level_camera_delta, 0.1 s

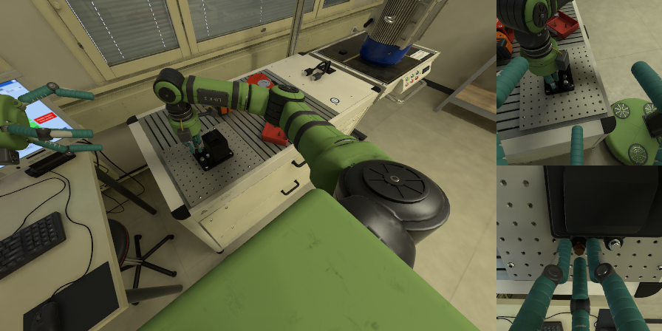R -187 453 383, 0 100 0, 94 0 -33, 18. L -284 216 235, 81 43 40, 57 -39 -72, 102. Camera 521, 0 83 56, 100 0 0

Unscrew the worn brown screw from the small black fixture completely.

R500500500500562500500 L500500500
